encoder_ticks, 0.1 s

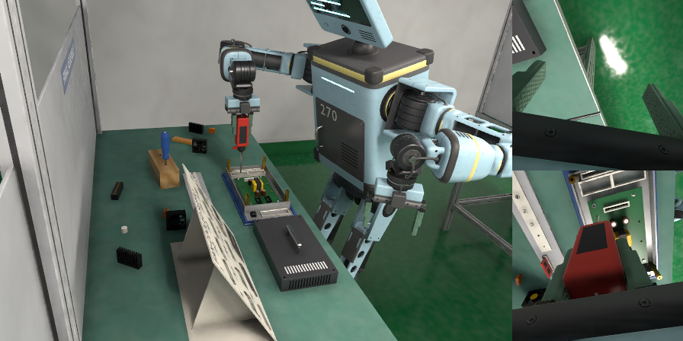R joints 108 44 -89 120 97 -92 0, 377 -166 224, -1 1 -100, -97 23 2, 42. L joints 109 102 -96 133 89 -91 79, 262 450 185, 1 1 -100, -74 68 0, 110. Torso joints 499. Base. Camera 1036 1076 806, -45 -76 -46, -88 48 6
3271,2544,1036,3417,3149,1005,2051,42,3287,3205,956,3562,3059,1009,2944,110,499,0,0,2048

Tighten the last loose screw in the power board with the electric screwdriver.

3265,2564,1018,3416,3136,1018,2030,32,3285,3204,953,3561,3057,1011,2944,110,501,0,0,2048
